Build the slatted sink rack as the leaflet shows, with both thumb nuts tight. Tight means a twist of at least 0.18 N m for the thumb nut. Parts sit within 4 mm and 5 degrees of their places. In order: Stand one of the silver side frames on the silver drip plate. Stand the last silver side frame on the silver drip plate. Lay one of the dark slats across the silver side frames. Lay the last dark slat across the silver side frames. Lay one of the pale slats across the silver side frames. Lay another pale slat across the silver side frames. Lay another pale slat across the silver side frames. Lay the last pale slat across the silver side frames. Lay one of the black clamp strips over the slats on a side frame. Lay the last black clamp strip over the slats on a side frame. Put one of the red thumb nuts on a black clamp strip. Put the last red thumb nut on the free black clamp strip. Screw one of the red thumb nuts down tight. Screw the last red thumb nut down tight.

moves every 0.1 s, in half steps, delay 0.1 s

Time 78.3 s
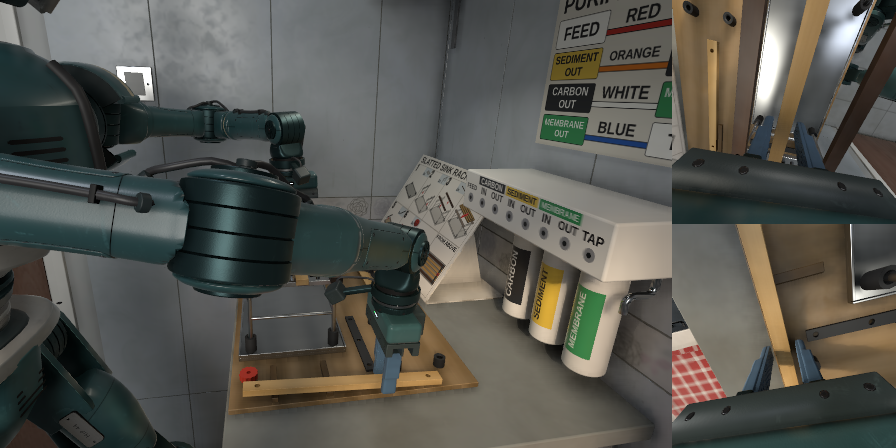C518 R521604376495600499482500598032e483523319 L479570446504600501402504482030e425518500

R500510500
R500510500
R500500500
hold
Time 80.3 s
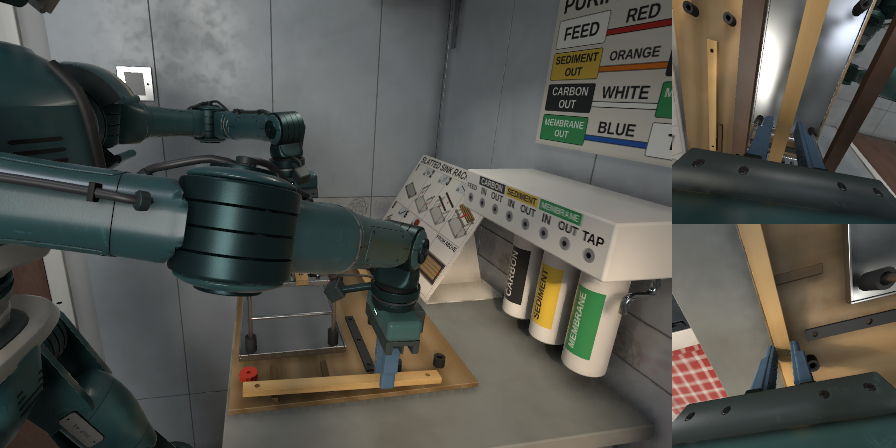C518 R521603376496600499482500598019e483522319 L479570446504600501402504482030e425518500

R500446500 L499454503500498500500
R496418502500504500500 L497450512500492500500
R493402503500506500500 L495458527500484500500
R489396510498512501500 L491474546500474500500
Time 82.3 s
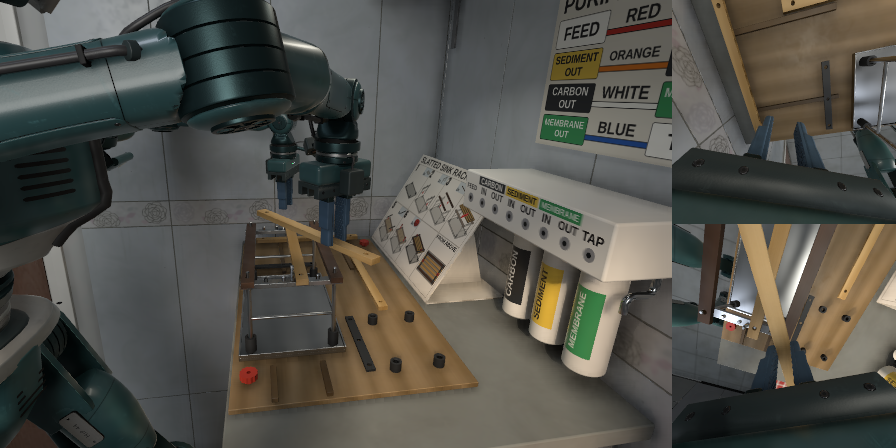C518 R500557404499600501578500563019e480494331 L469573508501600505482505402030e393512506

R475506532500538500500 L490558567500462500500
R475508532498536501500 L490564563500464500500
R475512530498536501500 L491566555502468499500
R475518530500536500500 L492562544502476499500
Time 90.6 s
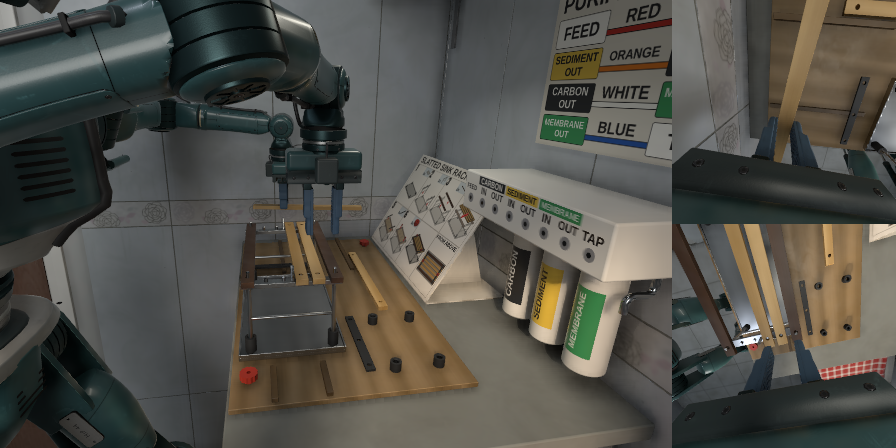C518 R498552399500600500598500518030e479489329 L467573517500600506501506400019e392512506

R530498410500502500500 L504456436500536500500
R524500426 L505464433500536500500
R517500447 L505472433498536501500
R507502474 L505480433498538501500
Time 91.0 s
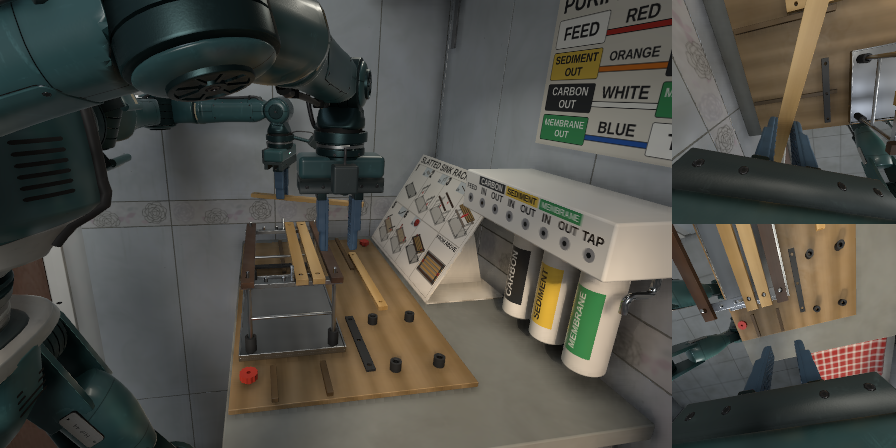C518 R503551381500600501599500517030e480488311 L468563503501600506474506404019e392511506

L503484434500538500500
R500500500 L503488434500536500500
L504490431498536501500
L504494431498538501500
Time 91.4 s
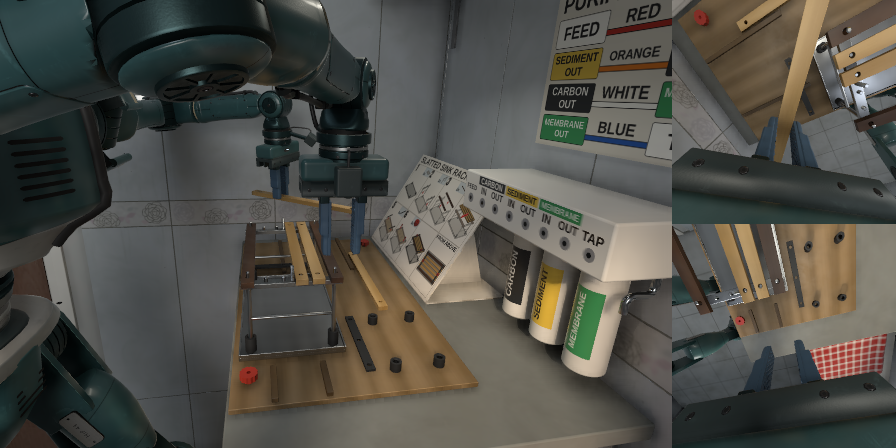C518 R504552379500600500599500517030e480488308 L468560486502600505444505417019e396512506

L505496433500538500500
L505498433500538500500
L503498432498536501500
L503500432498536501500e535500499
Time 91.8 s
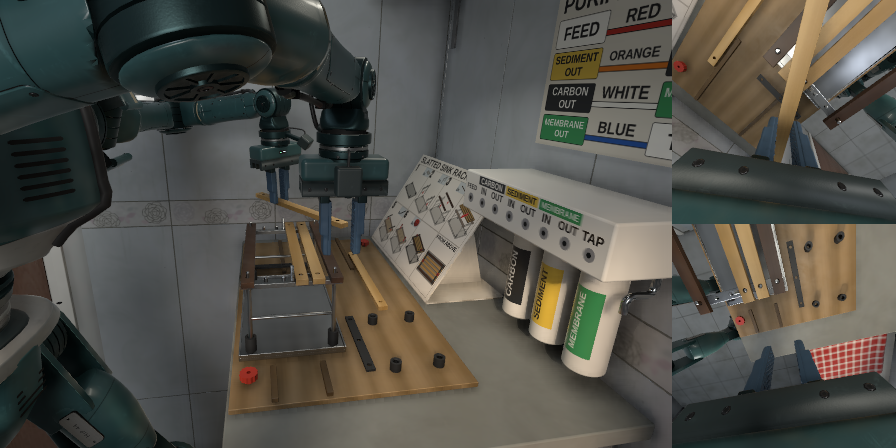C518 R504552379500600500599500517030e480488308 L469559471503600504423505436019e402514506

L504500431500538500500e539504494
L505500433500538500500e545510492
L503502434498536501500e543506492
L503500434500536500500e549508487
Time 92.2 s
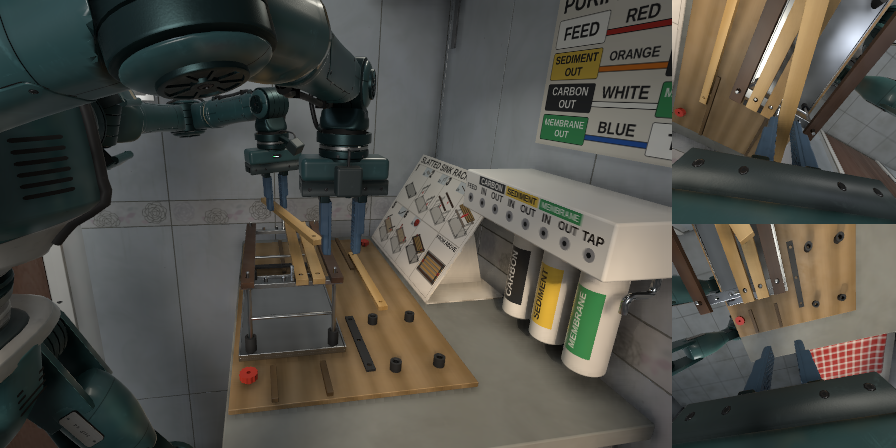C518 R504552379500600500599500517030e480487308 L470559456504600502408504461019e412515504

L504500436500536500500e549510487
L501506448498528501500
L501512466497518499500
L501526484
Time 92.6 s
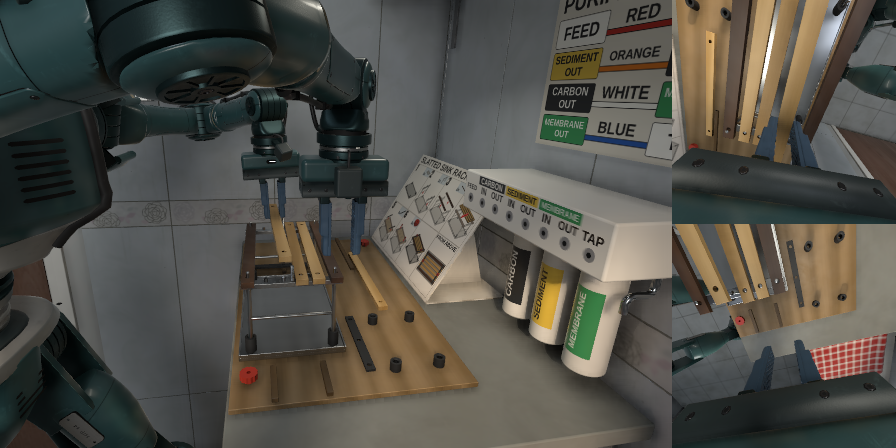C518 R504552379500600500599500517030e480488308 L470560446504600501402504480019e420517502

L500536496500502500500
L500526500
hold
hold
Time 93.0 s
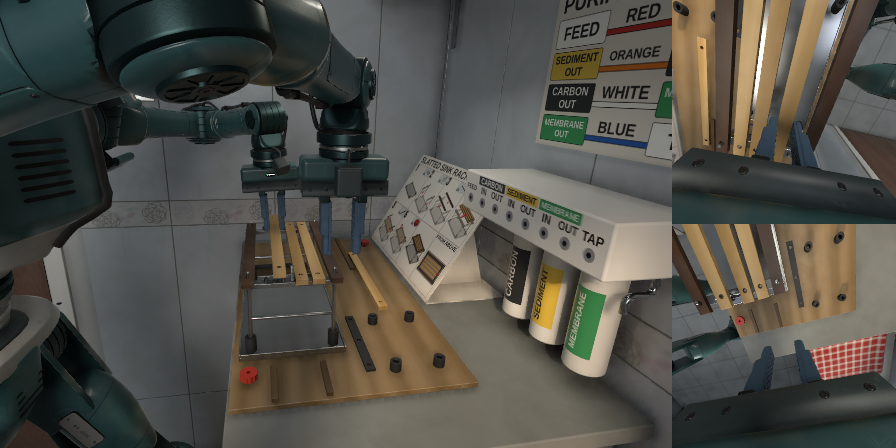C518 R504552379500600500599500517030e480488308 L470566444504600501402505483019e420519502

hold
L503500501
L508502503
L510504502
L507508501
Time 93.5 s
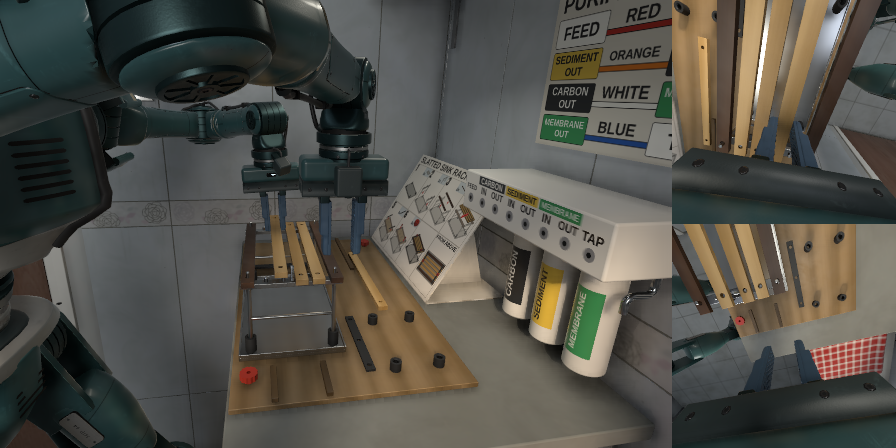C518 R504552379500600500599500517030e480488308 L471566445505600501402505483019e421519502

L503510501
L500510500
L500510500
L500510500
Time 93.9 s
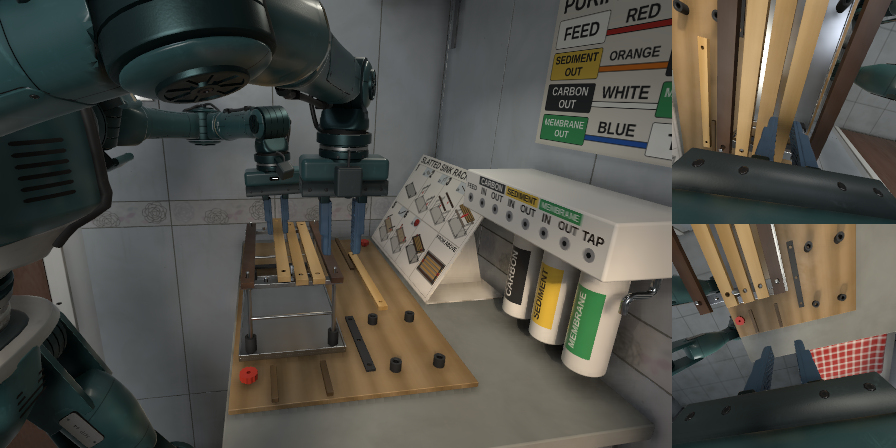C518 R504552379500600500599500517030e480488308 L472568445505600501402505483019e421519501

hold
hold
L500500500
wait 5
L500500500500500500514
L500500500500500500511
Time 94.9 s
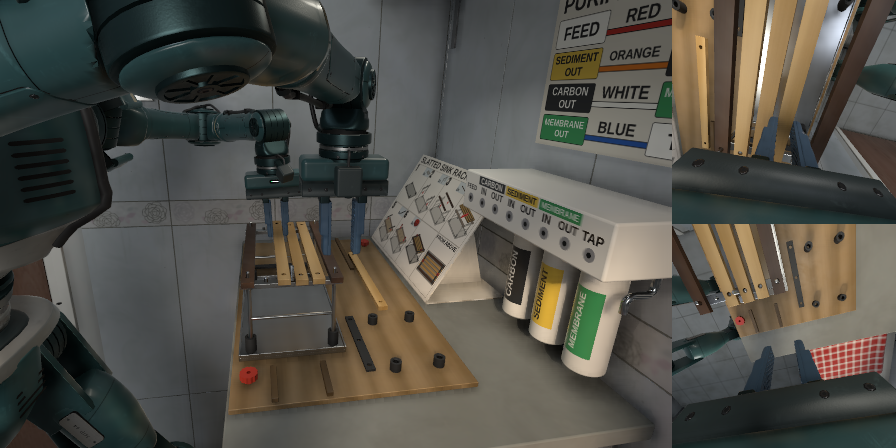C518 R504552379500600500599500517030e480488308 L472569445505600501402505483019e421520501

hold
hold
hold
hold
L500478500
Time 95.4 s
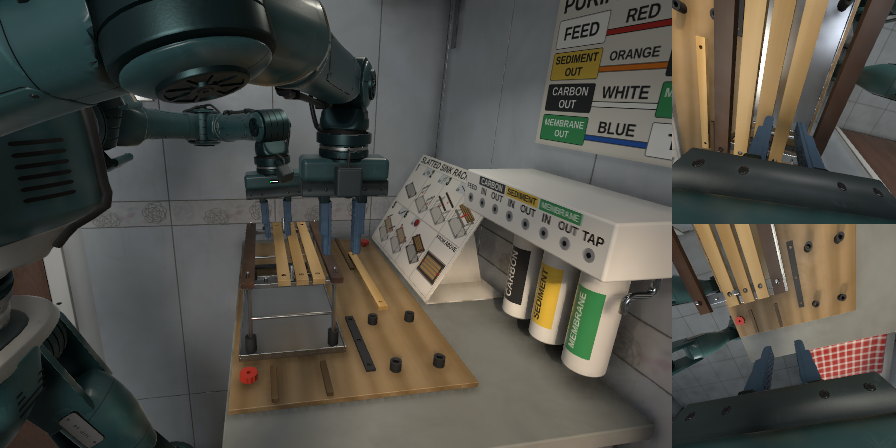C518 R504552379500600500599500517030e480488308 L472569445505600501402505483030e421520501

L503456501500494500500
L512450503500476500500
L524458504500458500500
L531470505500448500500
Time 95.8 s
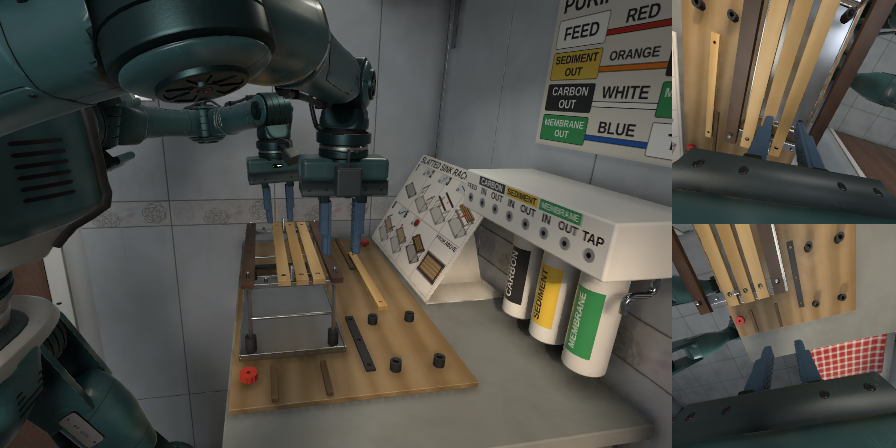C518 R504552379500600500599500517030e480488308 L474560445505600501405505470030e422518501

L534480506499442503500
L534486506498438501500
L534492506500438500500
L534496506500440500500
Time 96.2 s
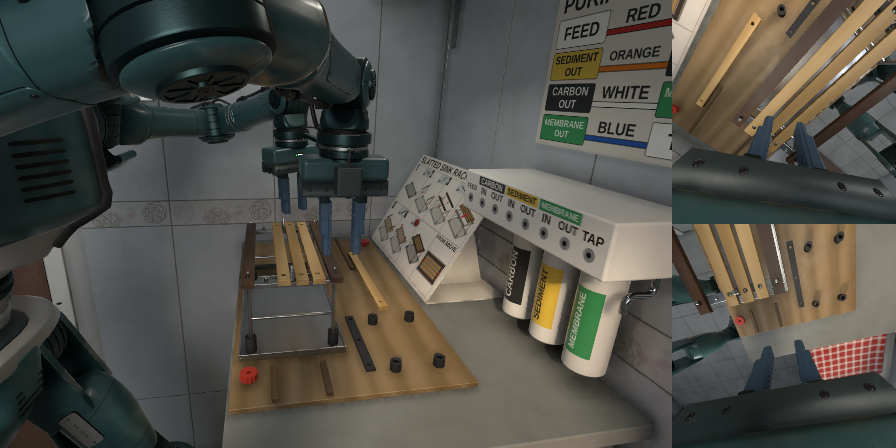C518 R504552379500600500599500517030e480488308 L481556446503600503427504432030e428517498

L534498506498440501500
L534498506498438501500e523494487
L534498506500438500500
L536502505499440498500
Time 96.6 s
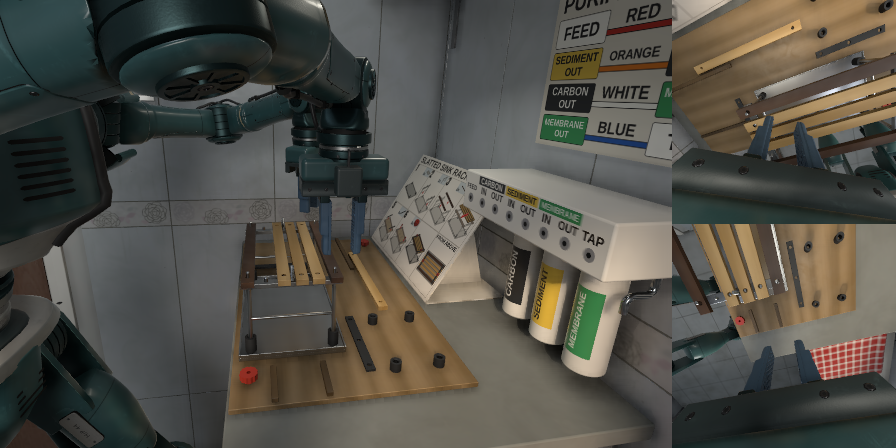C518 R504552379500600500599500517030e480487308 L490555448500600503472503404030e435517495

L534506506499440498500
L534508506499438498500
L534510506499438498500
L536514505497440499500
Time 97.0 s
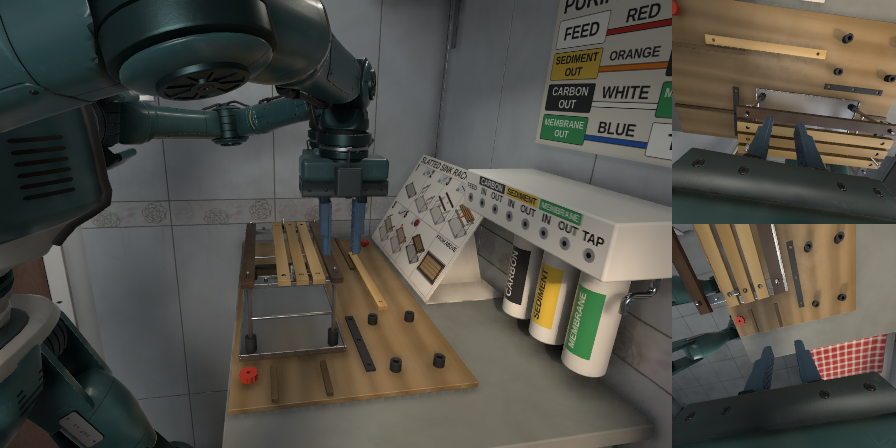C518 R504552379500600500599500517030e480487308 L498557449499600502519503402030e439518492

L535518503498440501500
L534522506500438500500e518502487
L534526506499440498500
L534530506499440498500
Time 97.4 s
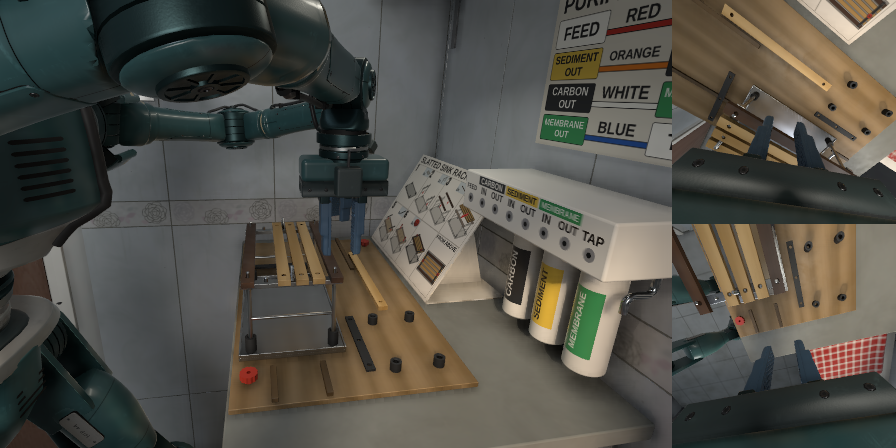C518 R504552379500600500599500517030e480488308 L505561450498600501556502417030e442519489

L536536505499438498500
L536544505499438498500
L534548506499440498500
L534556506499440498500
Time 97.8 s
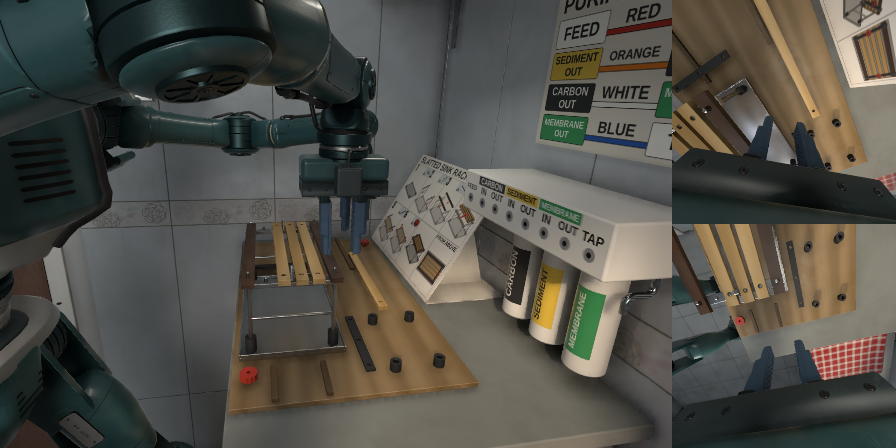C518 R504552379500600500599500517030e480488308 L512570451499600500588501452030e446523486

L536562505502440499500
L536574505502440499500
L534582506499442498500e516526474
L527578505499454498500
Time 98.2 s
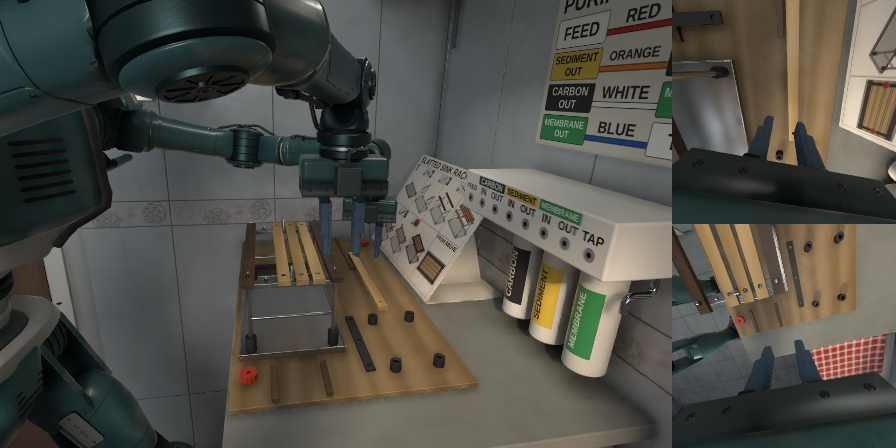C518 R504552379500600500599500517030e480488308 L521587452499600499600501502030e451530479

L518564505501468497500
L510538502501484497500
hold
hold
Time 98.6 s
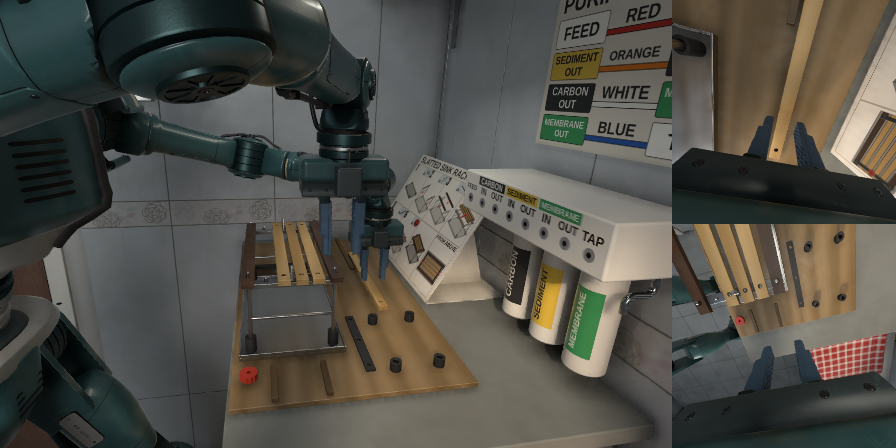C518 R504552379500600500599500517030e480488308 L524596453500600500599500517030e452534476

L498500501500500500500
hold
L500504500
L500508500
L500512500
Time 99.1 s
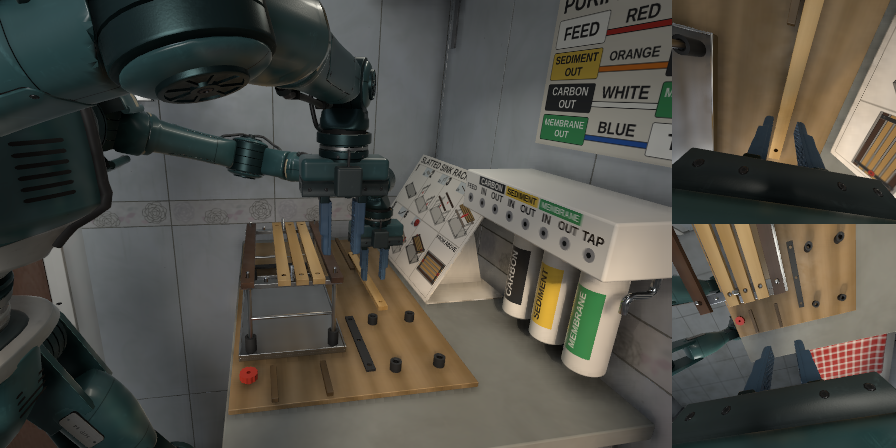C518 R504552379500600500599500517030e480488308 L524597453500600499598500517030e452534476

L500512500
L500512500
L501510502502498499500
L501510502
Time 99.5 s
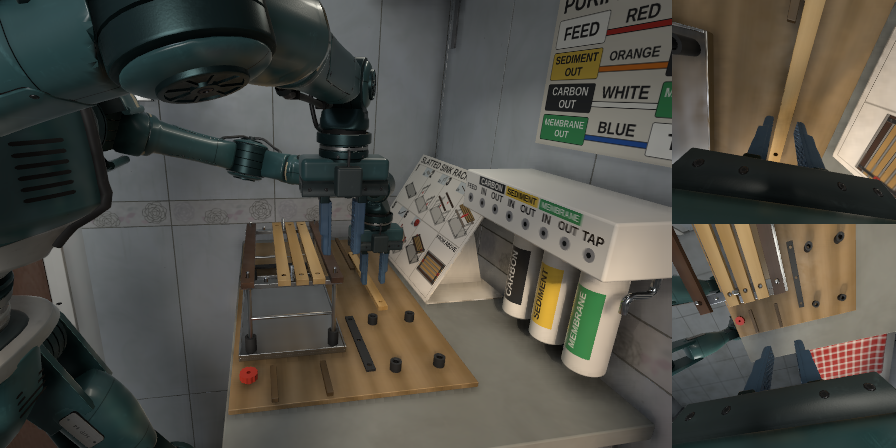C518 R504552379500600500599500517030e480488308 L524599453500600499599500517030e452535475

L500512500
L500512500
L500510500
L500510500
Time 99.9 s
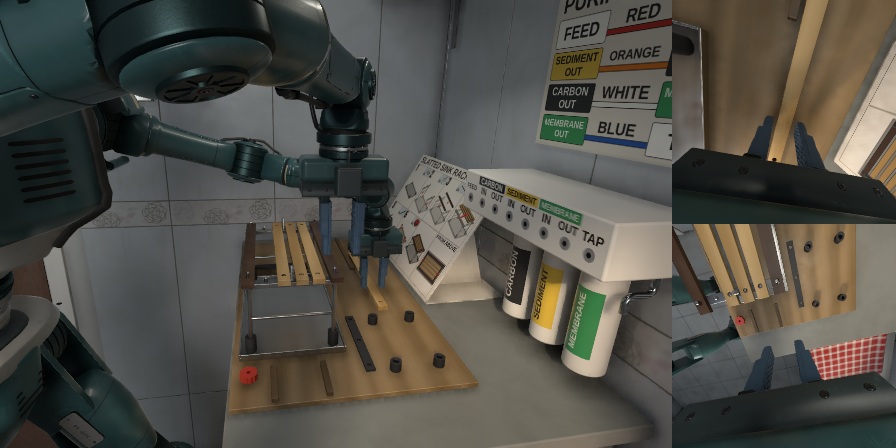C518 R504552379500600500599500517030e480488308 L524602453500600500598500518030e452536475

L500510500
L500510500
L500512500
L500512500
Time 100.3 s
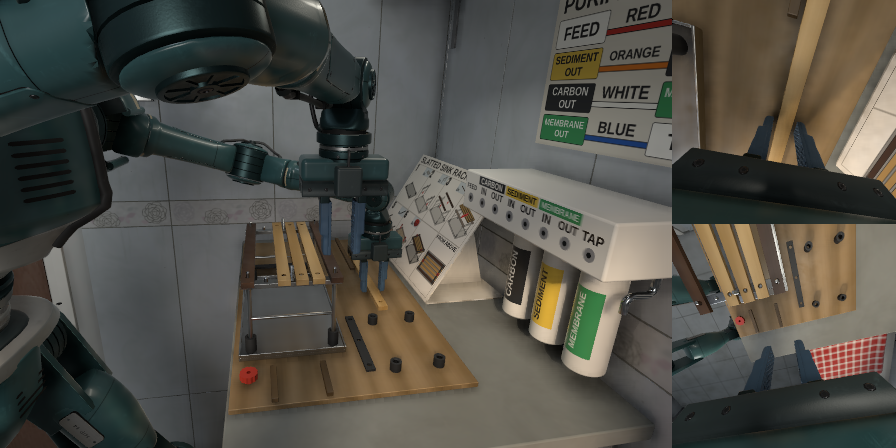C518 R504552379500600500599500517030e480488308 L524604453500600500598500518030e452537474

L500500500
hold
hold
hold
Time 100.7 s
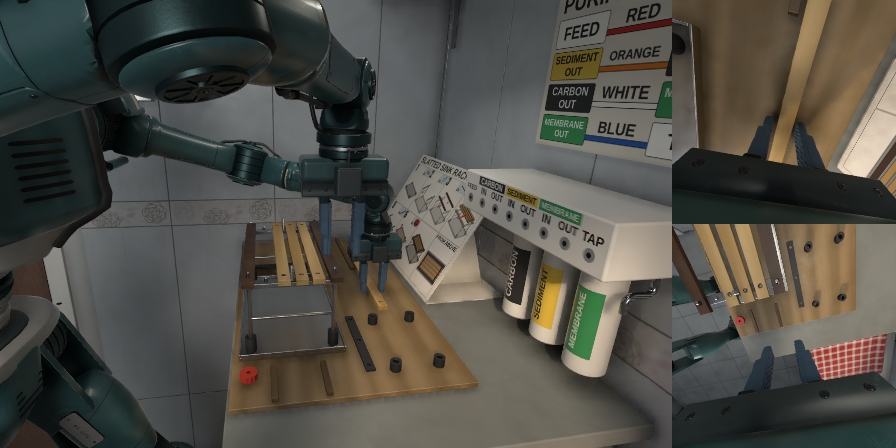C518 R504552379500600500599500517030e480488308 L524605453500600500598500518030e452537474

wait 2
L500494500
L500490500
hold
L500498500500500500470
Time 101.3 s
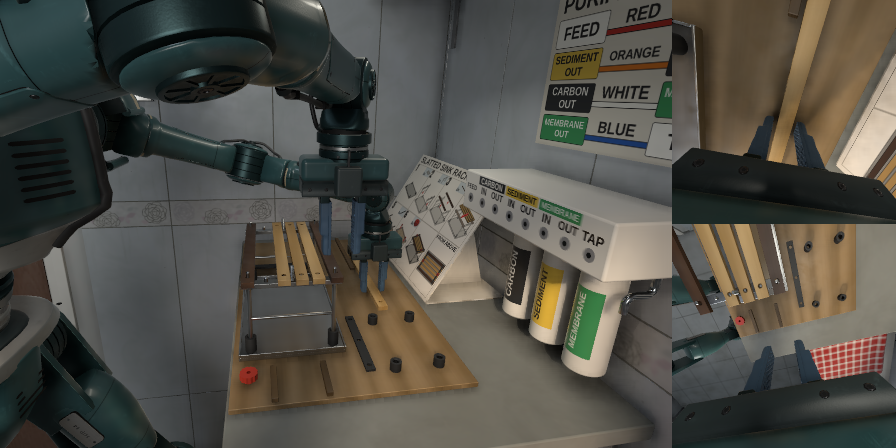C518 R504552379500600500599500517030e480488308 L524603453500600500598500518030e452537474

hold
hold
hold
hold
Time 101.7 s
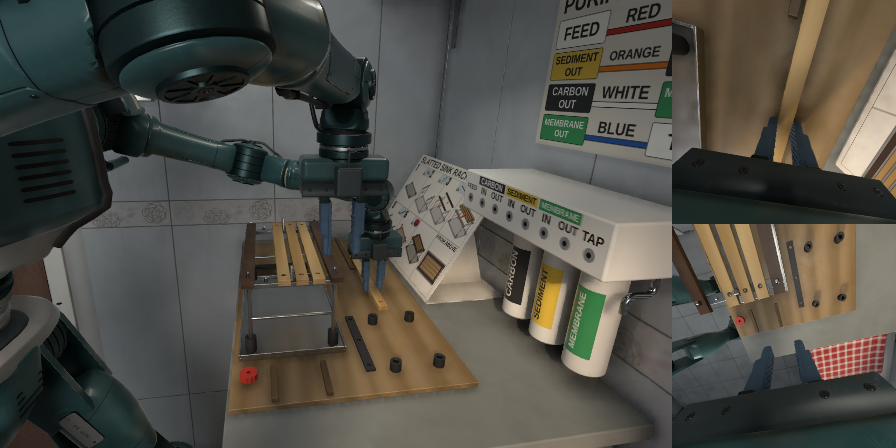C518 R504552379500600500599500517030e480488308 L524603453500600500598500518019e452537475

hold
L500474500
L499444498500502500500
L495416498500508500500
L490402498501514502500
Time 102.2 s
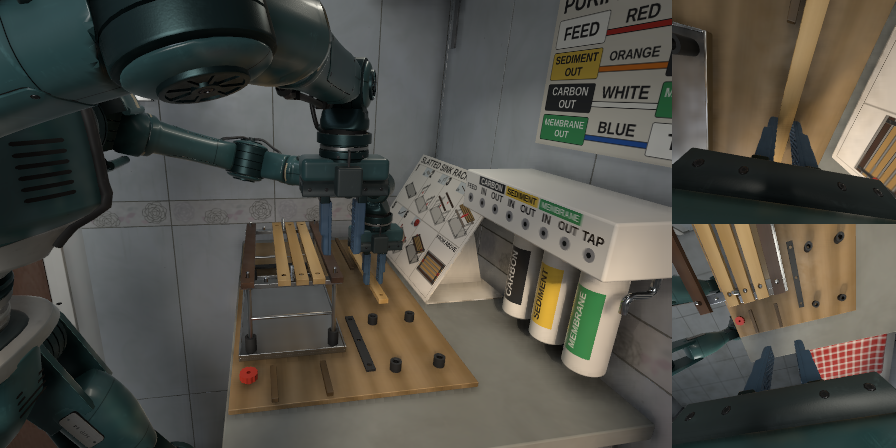C518 R504552379500600500599500517030e480488308 L523595453500600500599500517019e452533477

L486402498499524503500
L479414497498532501500e494462521
L476432496500536500500e490468520
L476448496501538502500e490476516
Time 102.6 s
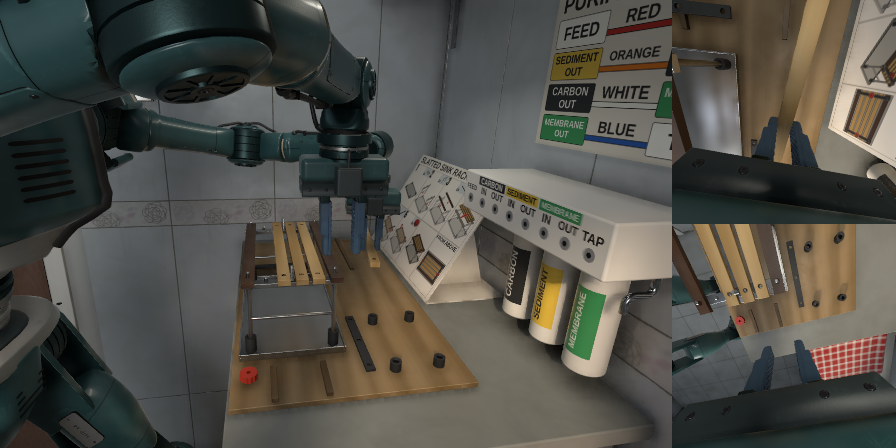C518 R504552379500600500599500517030e480488308 L520575453500600500600500497019e450525482

L476458496501538502500
L475464494500536500500
L476468496500536500500
L476474496500538500500
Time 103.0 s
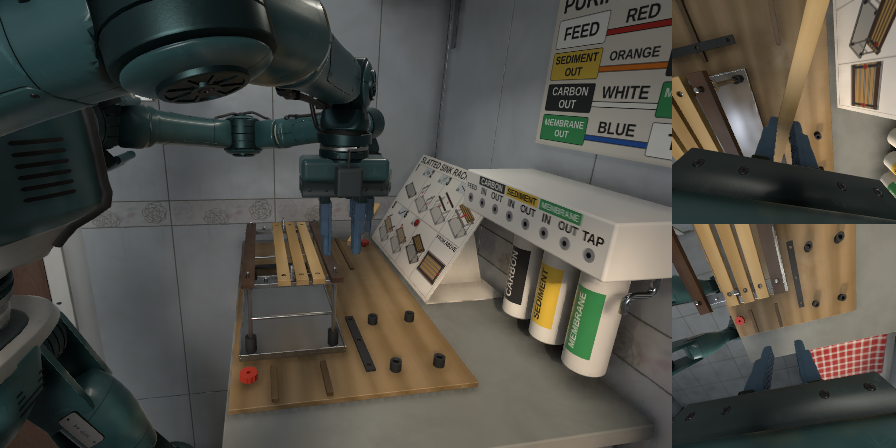C518 R504552379500600500599500517030e480488308 L515567452500600500596500472019e448522484

L476478496501538502500
L476480496501538502500
L476482496500538500500
L475484494500536500500
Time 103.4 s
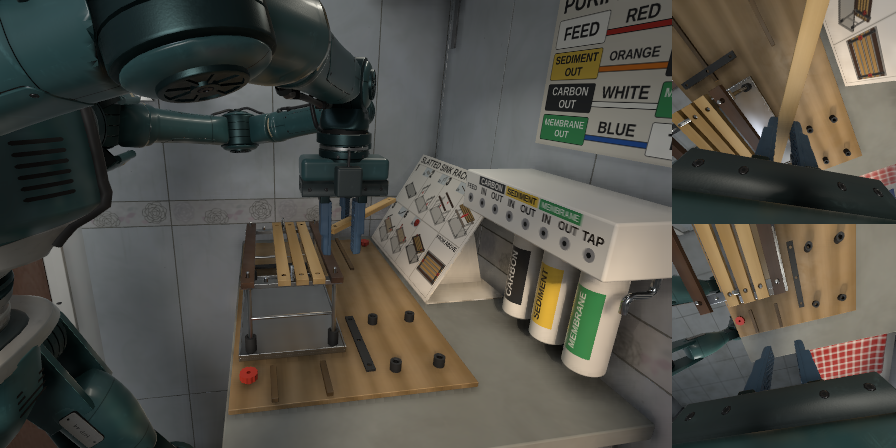C518 R504552379500600500599500517030e480488308 L509561451500600501581500442019e444520488

L477486493500536500500
L476488496500538500500
L476490496501538502500
L476492496501538502500
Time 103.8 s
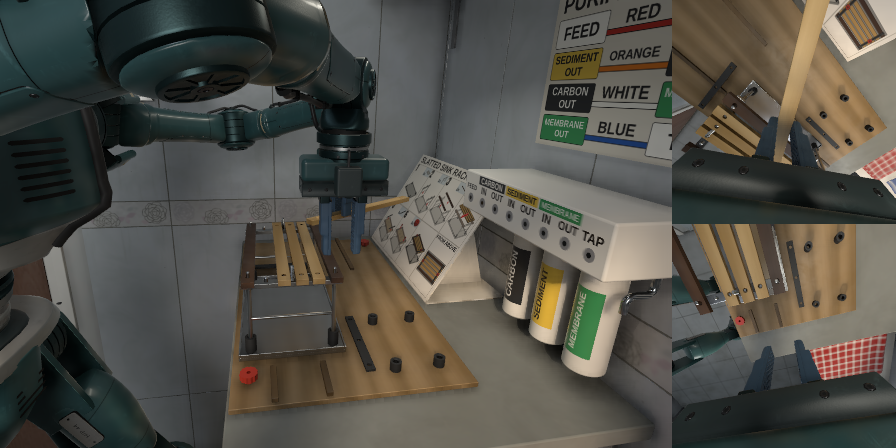C518 R504552379500600500599500517030e480488308 L504558450501600500564500423019e442520490

L476492496500538500500e487492511
L476492496500536500500e487490511
L476492496500536500500
L476494496500538500500
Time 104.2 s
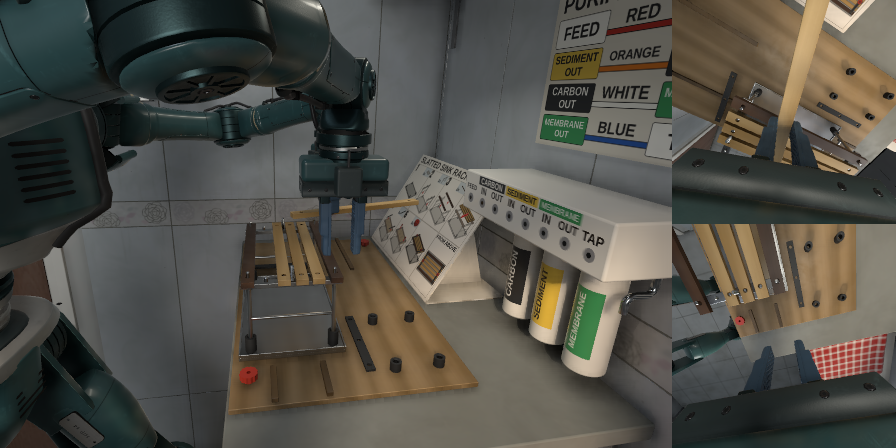C518 R504552379500600500599500517030e480488308 L498556449500600501536500407019e438518493

L476496496501538502500
L476496496501536502500
L475496494500536500500
L476498496500538500500
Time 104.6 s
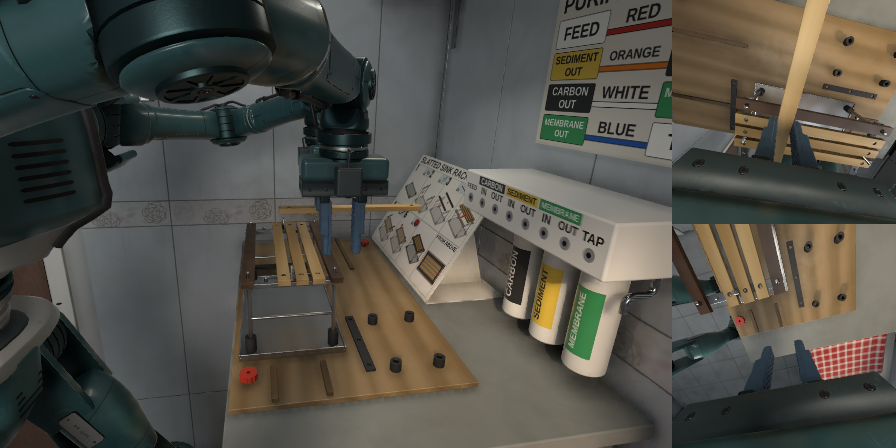C518 R504552379500600500599500517030e480488308 L493555448500600501511501401019e436518494

L476498496500538500500
L478500495500536500500
L476500496501536502500
L475500494501538502500
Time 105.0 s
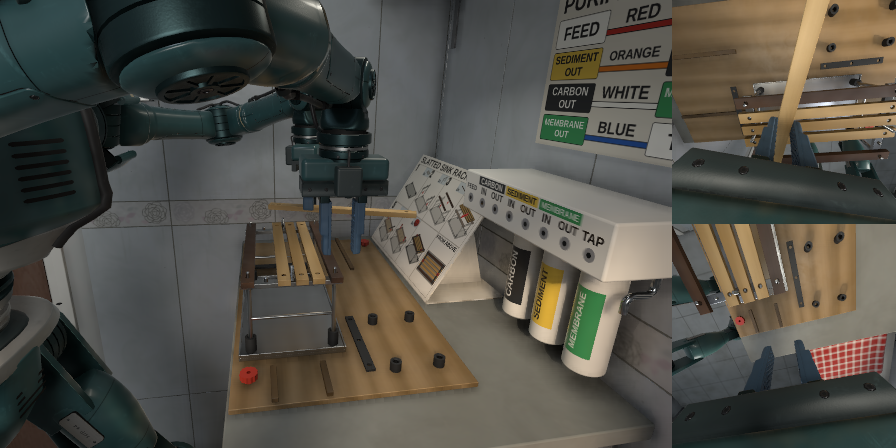C518 R504552379500600500599500517030e480488308 L487555447500600501479501402019e433518496

L475498494500538500500
L476500496500538500500
L476500496500538500500
L478500495500538500500
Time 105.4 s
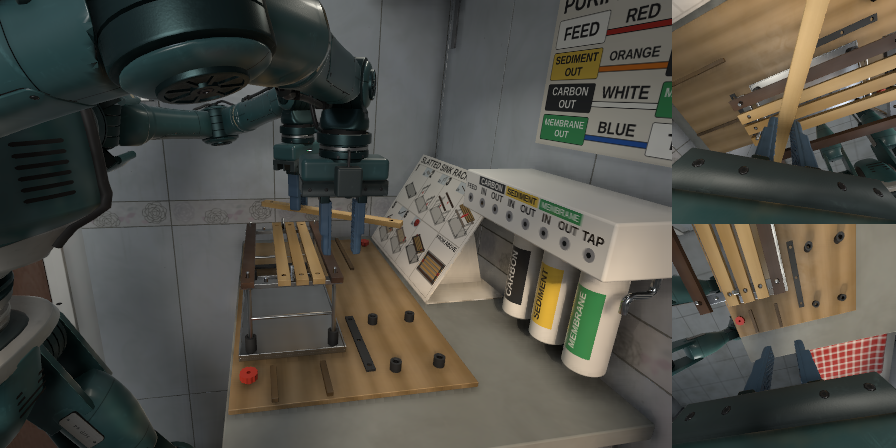C518 R504552379500600500599500517030e480488308 L482555446500600501455501411019e430518497

L476500496500536500500e486492507
L476500496500536500500
L476500496500538500500
L476502496501538502500
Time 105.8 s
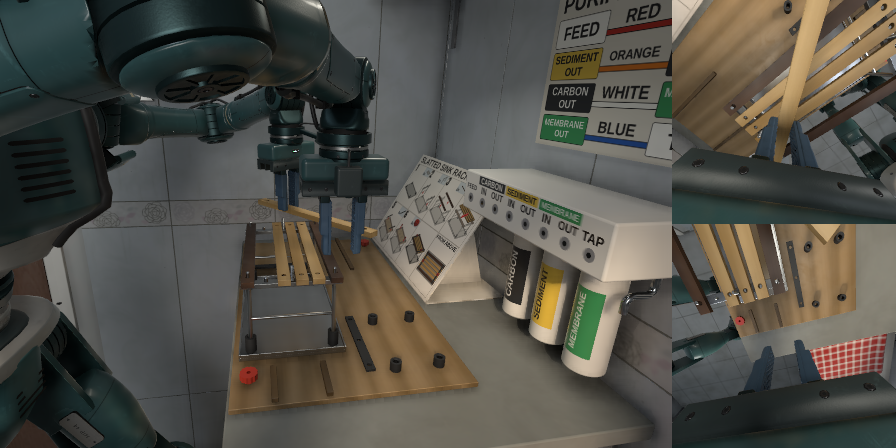C518 R504552379500600500599500517030e480488308 L477555445501600500431501428019e427517499

L476504496501536502500
L476506496500536500500
L476508496500538500500
L475510494500538500500
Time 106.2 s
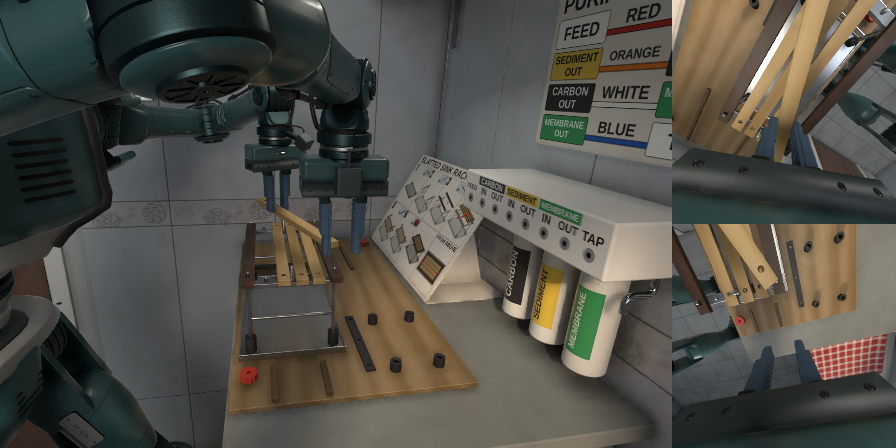C518 R504552379500600500599500517030e480488308 L471556444501600501413501450019e424517500

L478518495500536500500
L479528497500534500500
L483538497500524500500
L493542499500512500500
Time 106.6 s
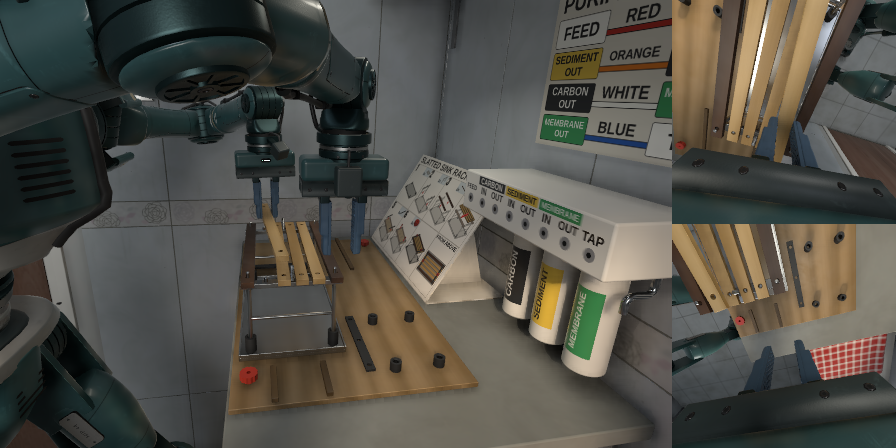C518 R504552379500600500599500517030e480488308 L466561443501600500402501479019e420519502

L497528499
L500510500
L500500500500500500500
hold
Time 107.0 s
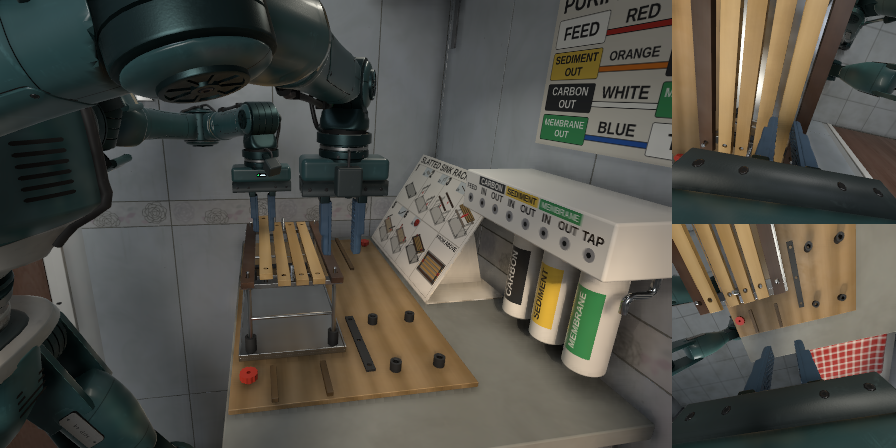C518 R504552379500600500599500517030e480488308 L465566443500600500402501482019e419520502

hold
L500500500
L501502502498500501500
L501506502
L500508500
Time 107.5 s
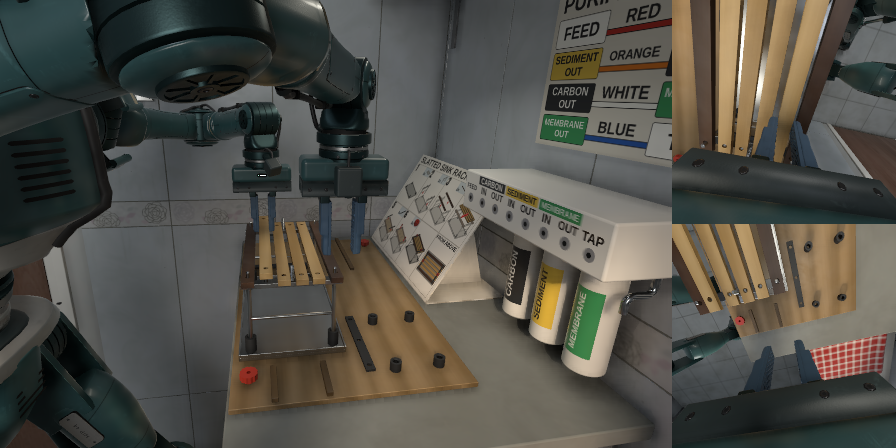C518 R504552379500600500599500517030e480488308 L465566443500600500402500482019e419520502

L500510500
L500510500
L500510500
L500508500
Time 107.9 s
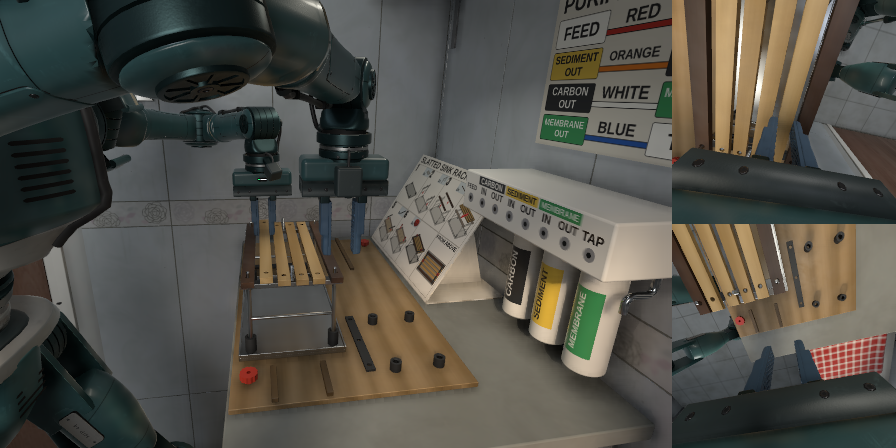C518 R504552379500600500599500517030e480488308 L465568443500600499402500482019e418521502

L500504500
L500500500
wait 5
L500500500500500500515
L500500500500500500511
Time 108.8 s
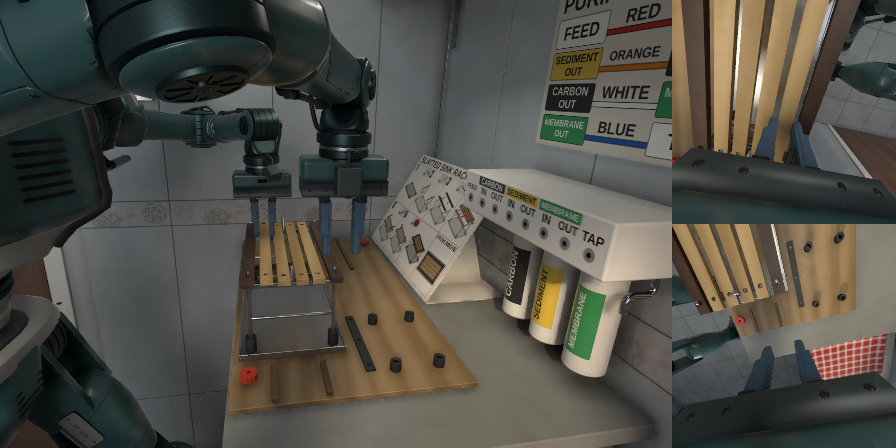C518 R504552379500600500599500517030e480488308 L465569443500600500402500482019e418521502

hold
hold
hold
hold
R518502514 L500478500
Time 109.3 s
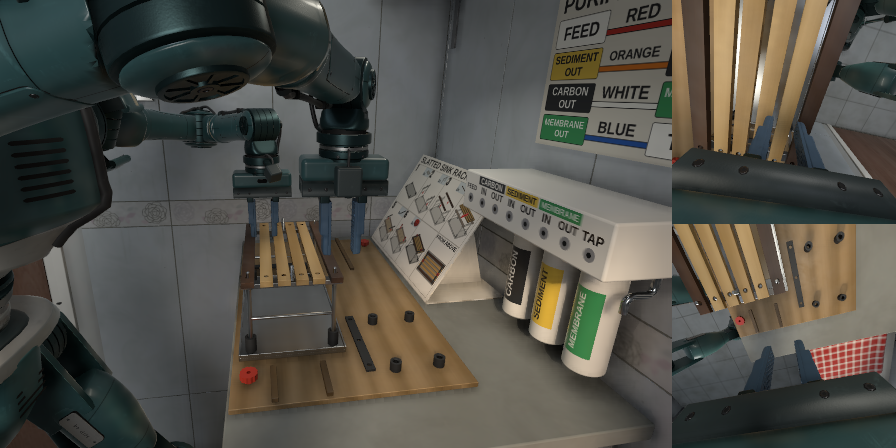C518 R504552379500600500599500517030e480488308 L465569443500600500402500482030e418521502

R534508528 L499456503500498500500
R542526535500498500500 L499454512500486500500
R544544536 L498460523501474502500
R538566533 L498472528499466503500
